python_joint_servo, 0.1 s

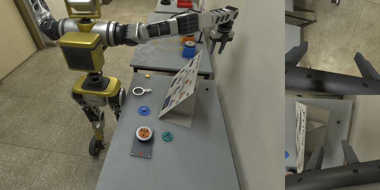R joints 44 121 -60 73 -65 86 -59, 161 -692 301, 0 1 -100, 27 -96 -1, 42. L joints 121 42 -72 110 -52 115 -99, 304 155 466, 0 0 -100, 0 100 0, 110. Torso joints 481. Base. Camera -744 -415 786, 70 12 -70, 17 -99 0
right.servo_j([0.764, 2.112, -1.046, 1.274, -1.134, 1.505, -1.023])
right.gripper.move(0.042)
left.servo_j([2.112, 0.726, -1.257, 1.916, -0.901, 2.007, -1.728])
left.gripper.move(0.110)
torso.move(0.481)
base.move(0.000, 0.000, 0.000)

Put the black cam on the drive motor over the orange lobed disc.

right.servo_j([0.808, 2.046, -1.185, 1.205, -1.129, 1.395, -1.089])
